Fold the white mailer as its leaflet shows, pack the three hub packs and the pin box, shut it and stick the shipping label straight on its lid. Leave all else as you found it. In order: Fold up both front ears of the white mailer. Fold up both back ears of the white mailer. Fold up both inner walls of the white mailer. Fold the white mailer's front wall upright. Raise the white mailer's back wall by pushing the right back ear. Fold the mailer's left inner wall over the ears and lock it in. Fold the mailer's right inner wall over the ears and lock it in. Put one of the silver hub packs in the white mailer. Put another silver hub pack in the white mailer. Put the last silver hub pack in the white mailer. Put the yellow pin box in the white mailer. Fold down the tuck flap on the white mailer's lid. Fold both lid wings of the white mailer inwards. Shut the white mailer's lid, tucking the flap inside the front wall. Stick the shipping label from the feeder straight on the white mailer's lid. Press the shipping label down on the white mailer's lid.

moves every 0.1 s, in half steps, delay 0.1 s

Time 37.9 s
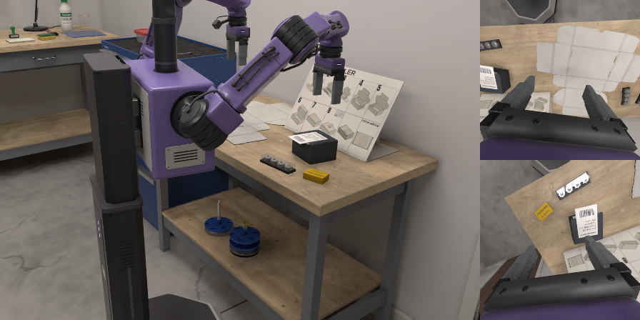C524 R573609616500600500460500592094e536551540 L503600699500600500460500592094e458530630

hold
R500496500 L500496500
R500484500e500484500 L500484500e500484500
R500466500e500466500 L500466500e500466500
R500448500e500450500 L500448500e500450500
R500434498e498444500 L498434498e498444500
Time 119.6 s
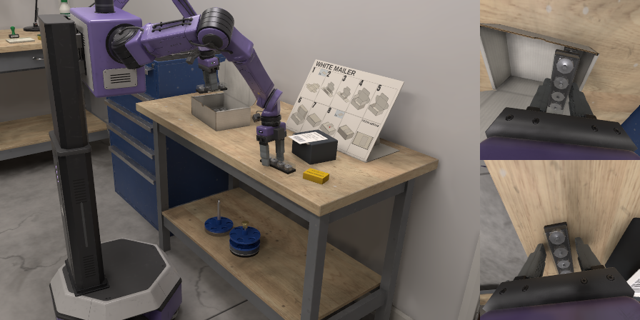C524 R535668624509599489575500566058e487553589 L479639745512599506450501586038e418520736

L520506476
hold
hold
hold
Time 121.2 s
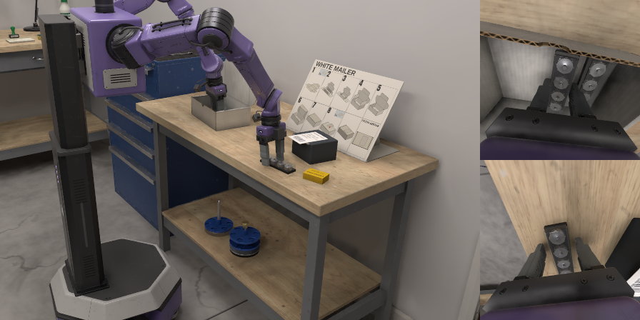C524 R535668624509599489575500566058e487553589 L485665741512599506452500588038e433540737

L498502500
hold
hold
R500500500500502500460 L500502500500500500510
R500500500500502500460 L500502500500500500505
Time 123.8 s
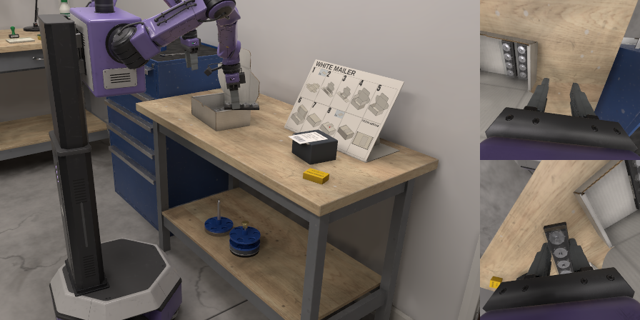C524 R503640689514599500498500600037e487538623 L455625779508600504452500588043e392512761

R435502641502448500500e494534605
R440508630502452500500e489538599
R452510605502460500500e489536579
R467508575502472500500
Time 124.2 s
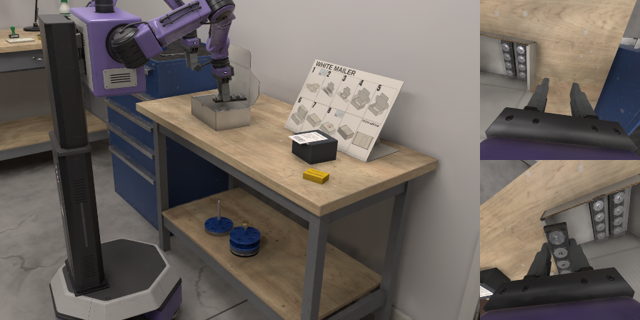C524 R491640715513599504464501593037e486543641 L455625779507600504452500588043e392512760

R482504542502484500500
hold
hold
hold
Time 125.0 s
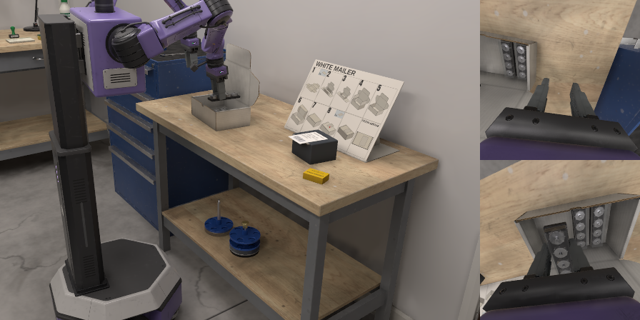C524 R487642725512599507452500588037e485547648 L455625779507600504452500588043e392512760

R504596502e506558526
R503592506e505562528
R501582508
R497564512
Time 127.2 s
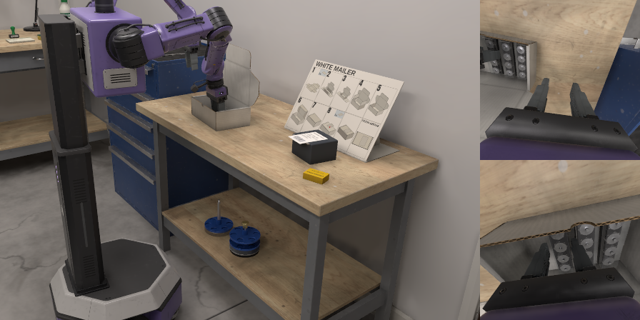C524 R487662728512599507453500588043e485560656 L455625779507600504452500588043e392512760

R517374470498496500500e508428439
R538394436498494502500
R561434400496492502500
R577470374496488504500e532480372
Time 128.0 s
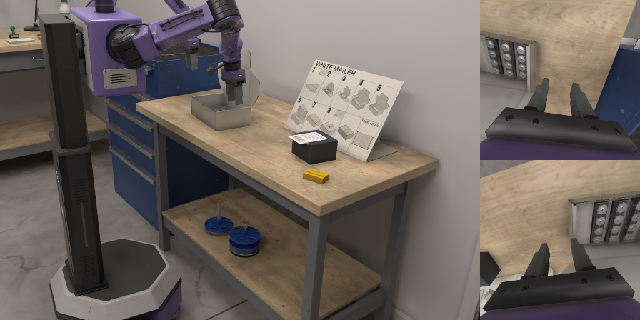C524 R504640699510599506445500583043e491546625 L455625779507600504452500588043e392512760

R585506353494486503500e494526372
R587506353494486505500e487530381
R587508351496488504500e479532385
R587508351496488504500e474534394
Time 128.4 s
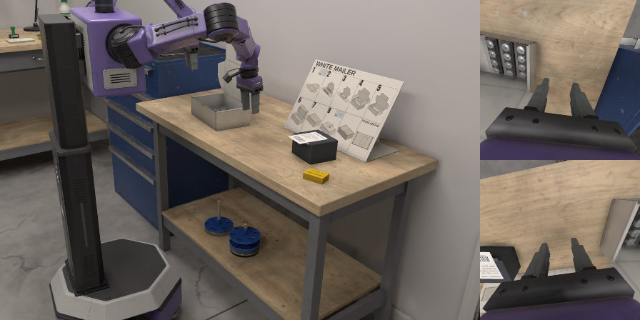C524 R519641675507600505438501578043e491550602 L455625779507600504452500588043e392512760

R585508352496488502500e471536406
R585506353494488503500e470536420
R587506353494488503500
R587506353494486503500
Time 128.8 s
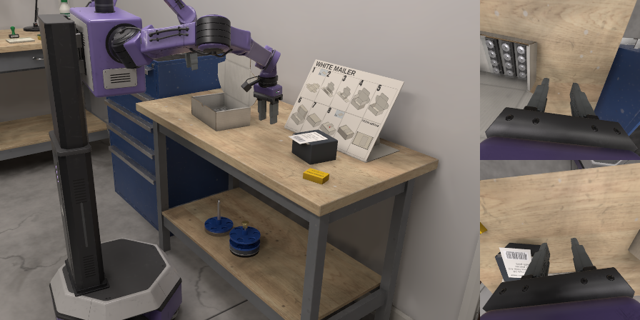C524 R533642651505600504432500574043e486556585 L455625779507600504452500588043e392512760

R589508353496486502500
R589510355496486502500
R589514355496488502500e497528486
R587516355494488503500e504530498
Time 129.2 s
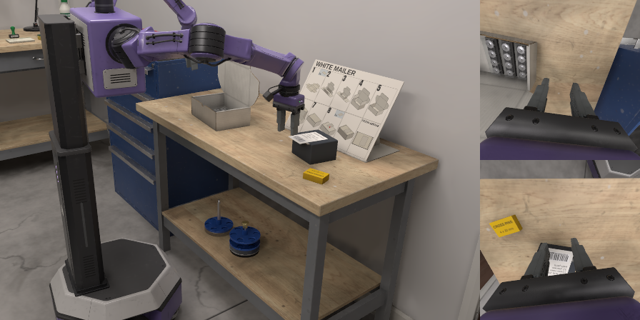C524 R548643626503600503426500568043e483561578 L455625779508600504452500588043e392512760

R583518360494488503500
R578520368496488502500
R565518396496490502500
R547514425
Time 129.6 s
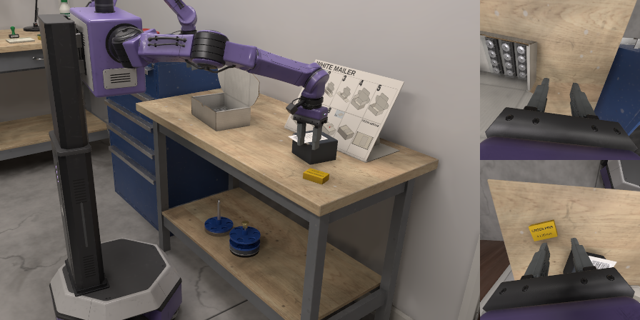C524 R562646603500600501422499562043e484565579 L455625779508600504452500588043e392512760

R526508459
R512504481
hold
hold
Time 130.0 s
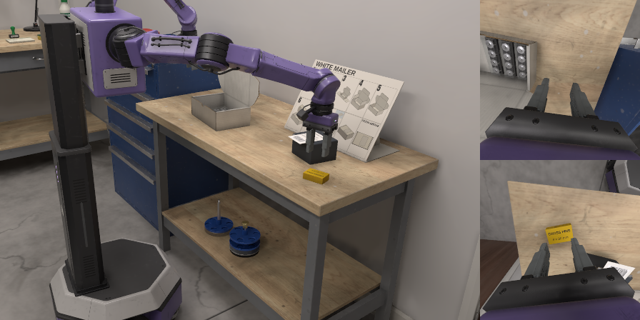C524 R566647596500600500421500561043e487568583 L455625779507600504452500588043e392512760

hold
R502526502500500500540
R502550502500500500540
R502570504500500500529
R502572504
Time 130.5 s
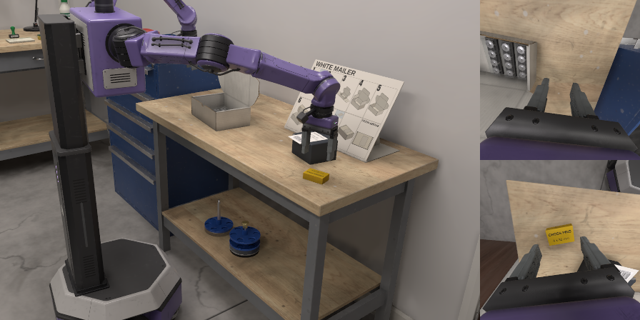C524 R566651596500600500421500561083e488569584 L455625779508600504452500588043e392512760

R502570502
R500562500
R500554500
R500544500
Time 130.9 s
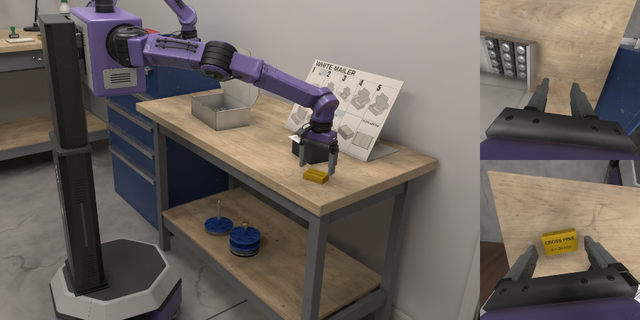C524 R567663597500600500421500561091e490575588 L455625779507600504452500588043e392512760

R500530500
hold
hold
hold
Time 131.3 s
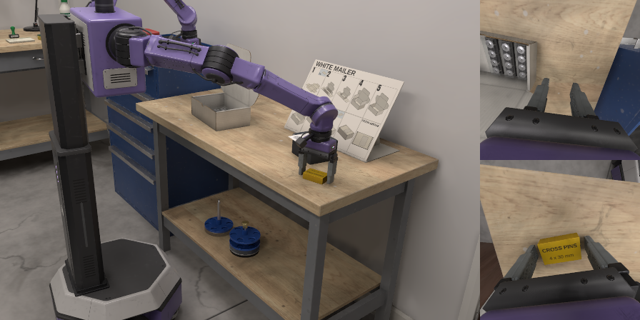C524 R567668597500600500421500561091e491578591 L455625779507600504452500588043e392512760

R500498500500500500460
R500498500500500500460
R500500500500500500460
R500500500500500500490
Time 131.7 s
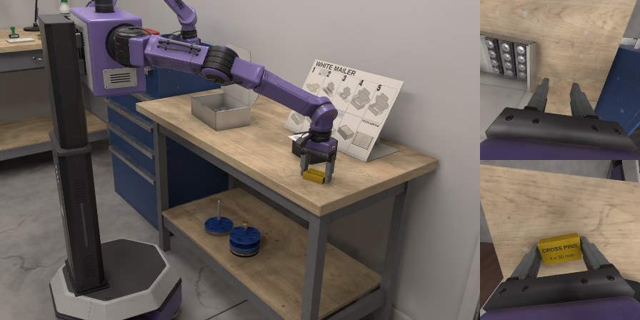C524 R567669597500600500421500561069e491578591 L455625779507600504452500588043e392512760

R500494500500500500490
R500468500500500500490
R498434502e485464469
R491392509500498500500e480446454
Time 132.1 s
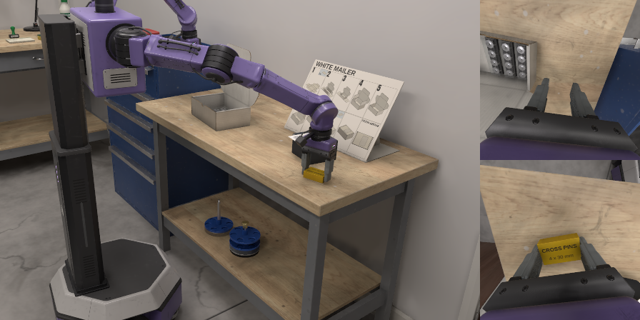C524 R567666596500600500421500561069e491577590 L455625779507600504452500588043e392512760

R480370522500492500500
R455380554500482500500
R430410589500472502500
R413442619500464502500
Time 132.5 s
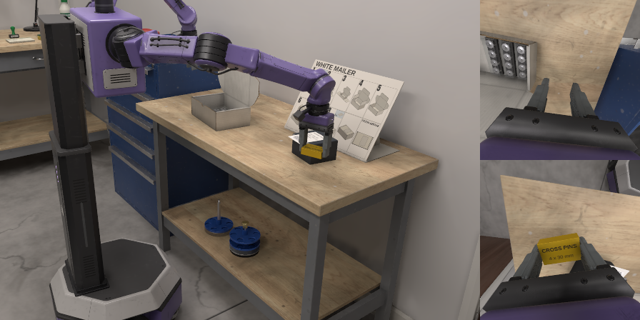C524 R563647602501600500417501556069e486567581 L455625779507600504452500588043e392512760

R408464633500462502500e482480478
R411478641500460502500e496488496
R413488643500460502500
R415494645500460502500
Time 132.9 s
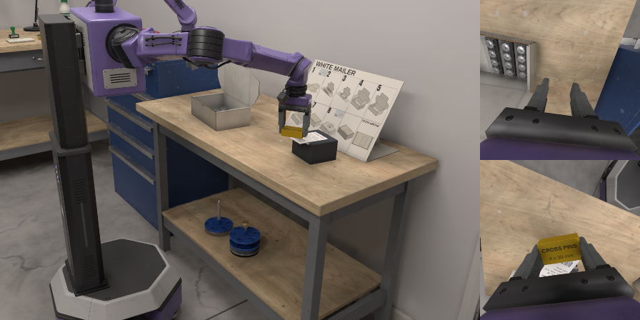C524 R548640624501600500407501537069e482563576 L455625779507600504452500588043e392512760

R415498647500462502500
R415502647500462502500
R415504647502462500500e532482567
R413504647502462500500e533486575
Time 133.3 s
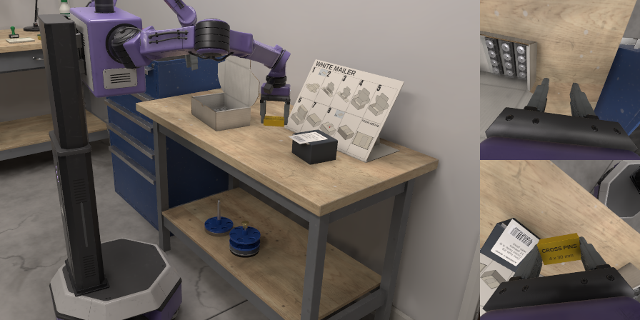C524 R534640648500600499401501515069e486559583 L455625779507600504452500588043e392512760

R411504647502462502500e532486583
R413502645500462502500e531486596
R413504645500462502500e528490608
R413502645502462500500e523494612
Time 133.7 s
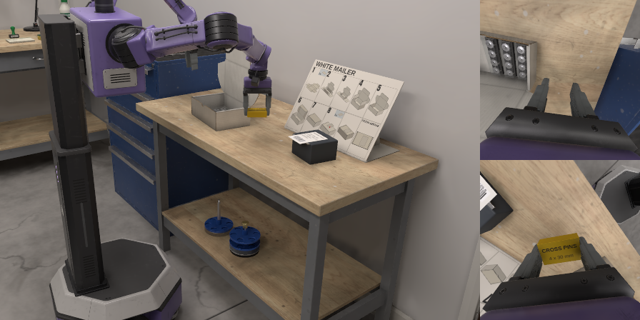C524 R520641672500600499400500493069e491556597 L455625779507600504452500588043e392512760

R413502647502460500500e515496619
R415500647502460502500e508500624
R419500648502462502500e500506631
R426498650502464502500e492516633
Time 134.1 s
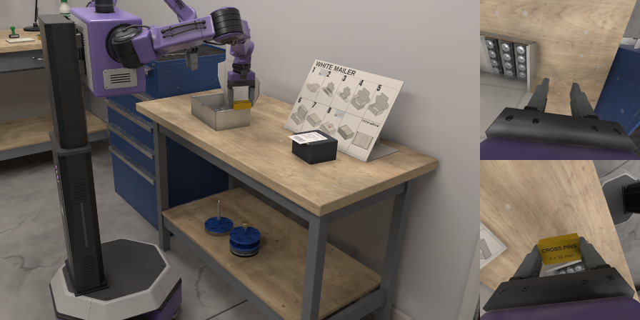C524 R506641696500600499404500471069e494555617 L455625779507600504452500588043e392512760

R433504643502466500500e484522630
R452532609502474500500e485536602
R472566567502484500500e490548569
R491592529e496554543
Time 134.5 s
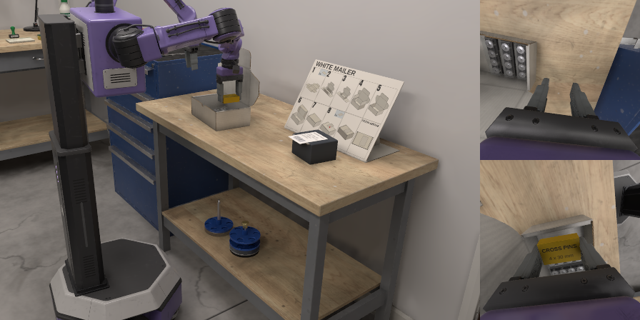C524 R496643718500600499411500454069e492558638 L455625779508600504452500588043e392512760

R501600510e499558528
R504594504e498554522
R504584504e498550516
R503568506e497546514
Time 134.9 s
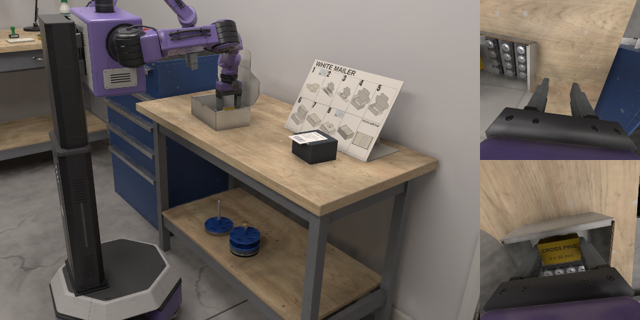C524 R496659721500600500412500452069e492567645 L455625779507600504452500588043e392512760

R500552504e497534512
R500530502
R500516500
hold
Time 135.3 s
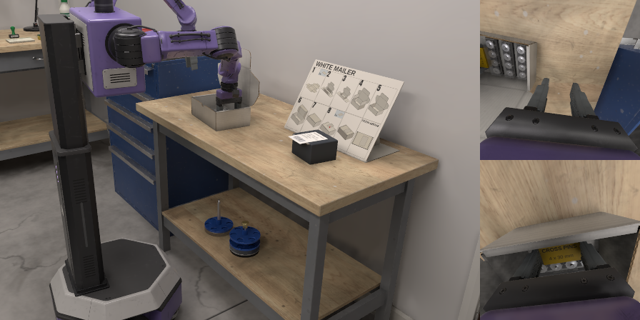C524 R496666721500600501412500452069e491573646 L455625779508600504452500588043e392512760

hold
R500506498
R502498496
R503498494
R503500492
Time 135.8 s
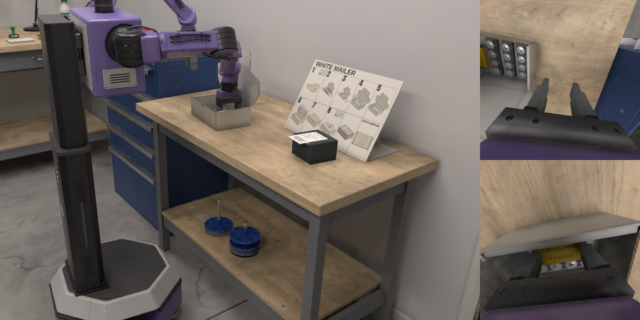C524 R496666721500600501412500452069e491573646 L455625779508600504452500588043e392512760

R503506494
R502514496
R500514500
hold
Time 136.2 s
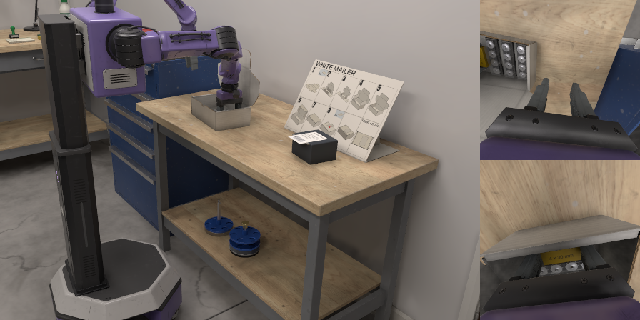C524 R497667720500600500412500452069e491573646 L455625779507600504452500588043e392512760

hold
hold
hold
R500500498500500500510
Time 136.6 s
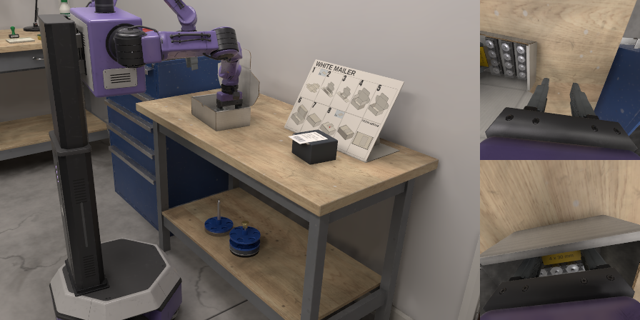C524 R497668721500600500412500452069e491573647 L455625779507600504452500588043e392512760

R500500498500500500505
hold
R500500500
R500486500
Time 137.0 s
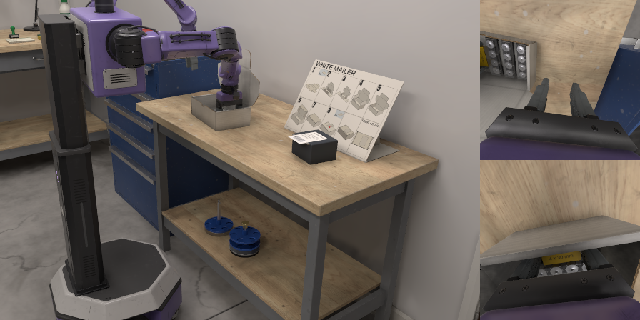C524 R496668720500600500412500452074e491573646 L455625779507600504452500588043e392512760

R500460500
R500424500e505458486
R500392500e504442480
R501374494500508500500e503432470
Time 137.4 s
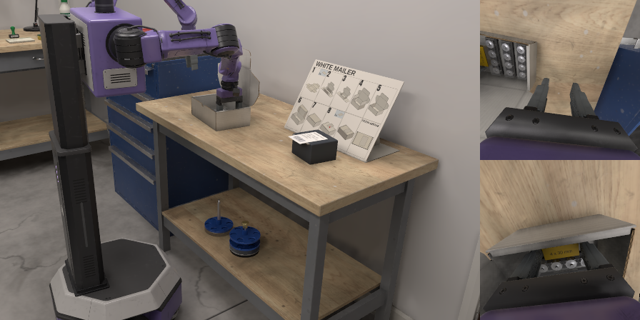C524 R496664720500600500412500452074e492570645 L455625779507600504452500588043e392512760

R504372482502522500500e500420460
R507390467502542500500e500426452
R510422457502556500500e499436448
R509450451502566500500e497448450
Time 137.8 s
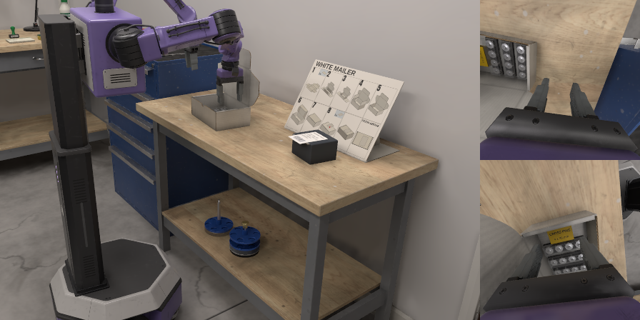C524 R497642718501600501408501462074e492557639 L455625779507600504452500588043e392512760

R513468449504570500500e497456450
R513476447504572500500
R513476447504572502500
R511478447504572502500
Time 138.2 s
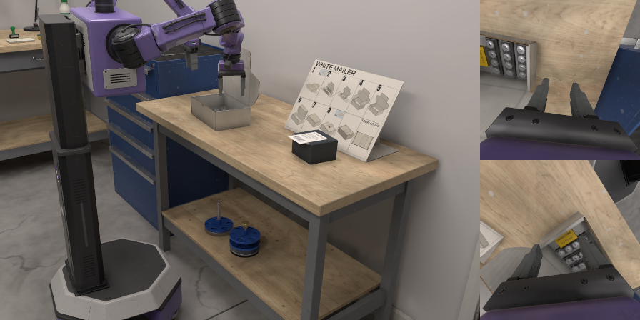C524 R499635710502600503400502501074e492549630 L455625779507600504452500588043e392512760

R511476447504570500500e488462455
R513478447502570500500e486464455
R513478447502570500500e484466455
R513478449504570500500e482464457
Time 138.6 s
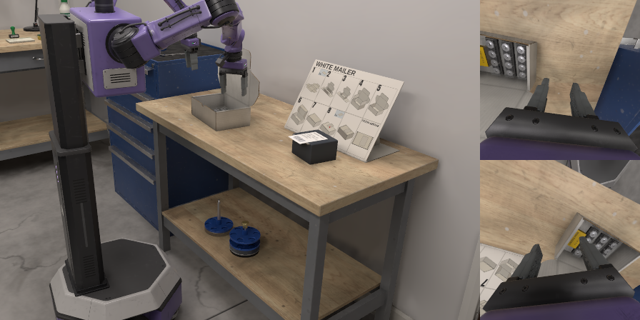C524 R501631701504600504409502542074e490542622 L455625779507600504452500588043e392512760

R511478449504570500500e480464460
R511478449504568500500e478466462
R511478451502566500500e477468466
R510482461502552500500
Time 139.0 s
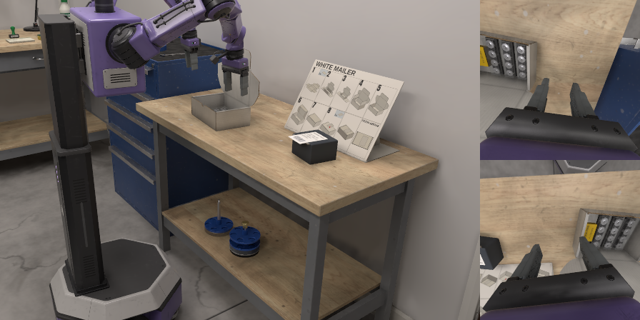C524 R503627693506600505430501571074e486536615 L455625779507600504452500588043e392512760

hold
R501496490500512500500
R500500498
hold
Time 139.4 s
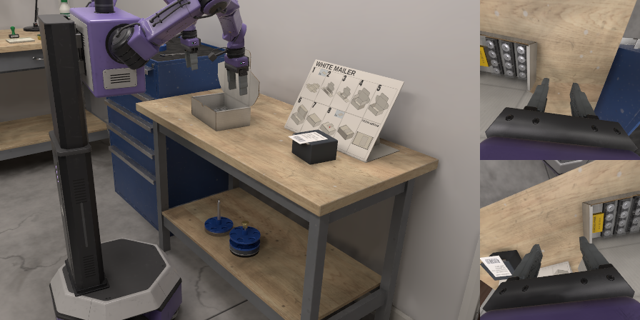C524 R505625687508600505452500588074e484533611 L455625779507600504452500588043e392512760

hold
R496484522502500498460 L519516486490502497460
R491464549506500495460 L542532472477502492460
R486440586511498493460e488478543 L570556453461502488460
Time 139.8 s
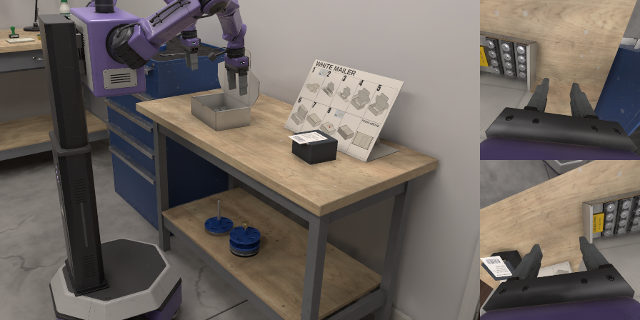C524 R504624687508600504453500588074e484532612 L455625779508600503453501588043e392513761

R482426608513498491500e485476556 L587572444450502485488
R479418622515498489500e482476564 L595582441448502485500
R480414626515498489460 L591582447452502484500
R480410626517498488466 L571574467467502489500
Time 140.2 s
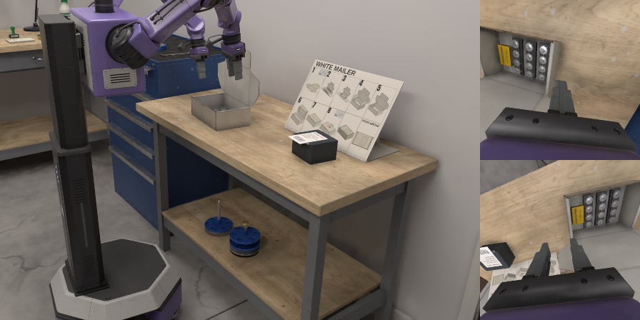C524 R502613703513599511452497588034e481528620 L469636770514597479455526585000e399526776

R479408624517496490500 L549566487481500492500
R482410626517496490500e473490575 L526554500
R486414628517498488500e473498579 L512544503
R494422633517498488500e474510587 L504528502
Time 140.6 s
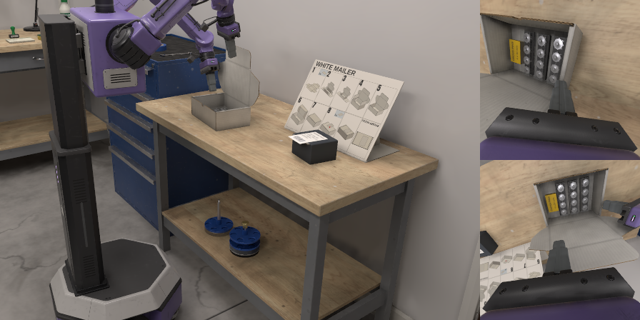C524 R499600722518597519451492587000e476525633 L478647766518592465457540581000e406541783

R509432636517498488500e475522595
R544454628515498493500
R577480615512498495500
R584520581
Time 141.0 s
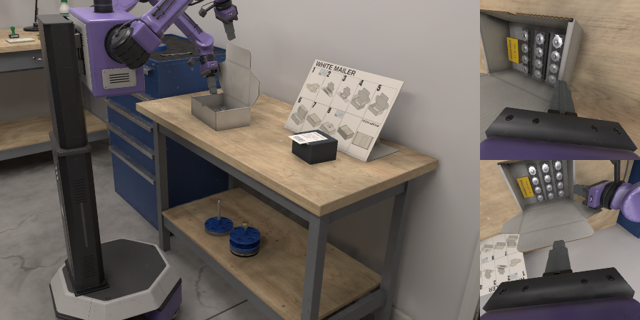C524 R499585747524593529449487585000e472528649 L479649766520591464457541580000e406543784

R565554548504500498500
R538574521
R513576505e516524501
R485560485
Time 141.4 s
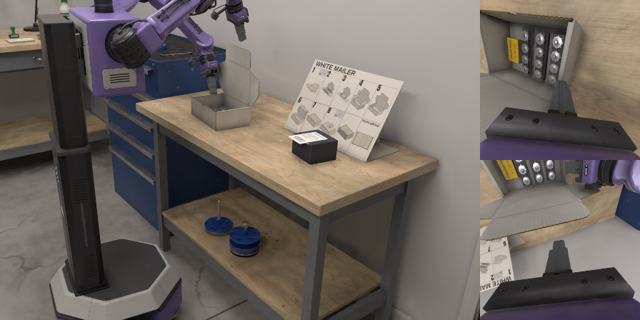C524 R509589757524592531448485584000e472538661 L479649766520591464457541580000e406543784

R459536470
R436516458
R418512455
R412516458e482448461
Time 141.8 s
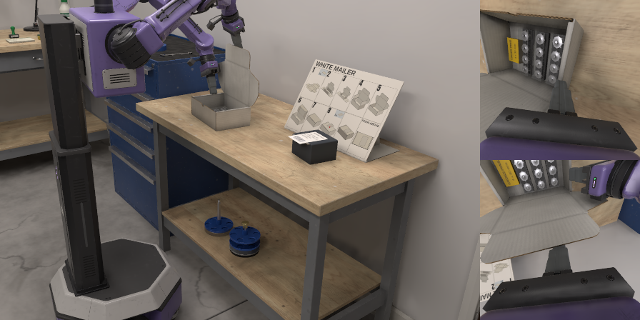C524 R506598755525591532448485584000e474535655 L479649766520591464457541580000e406543784

R412524464e481456472
R421532471e482468484
R432542478e482476496
R446556485e484490505
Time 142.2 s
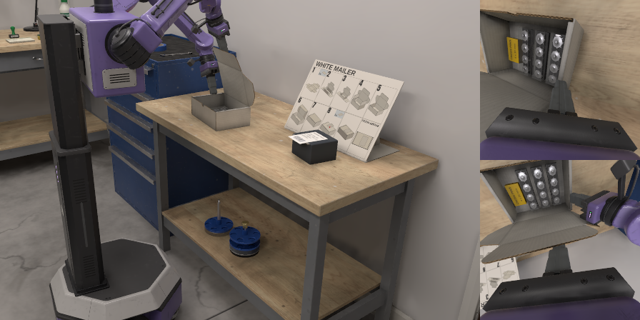C524 R491601747526591532448485584000e470526650 L479649766520591464457541580000e406543784

R461568490e489502513 L500514502
R473580490e494510521
R477586492e494512525
R487580495e498518526
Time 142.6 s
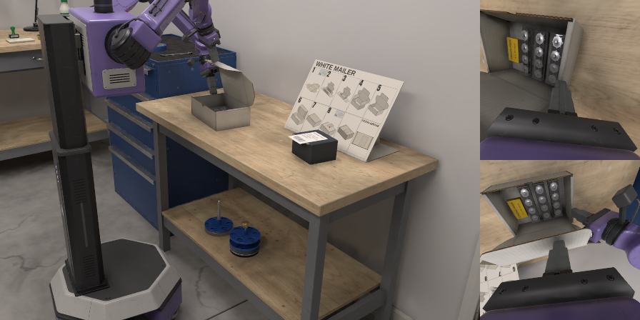C524 R482611744526591532448485584000e468525651 L479649766521591464457541581000e406543784

R502570504e505524528
R525556514e514532525
R542544520e520538522
R551534525e524542518
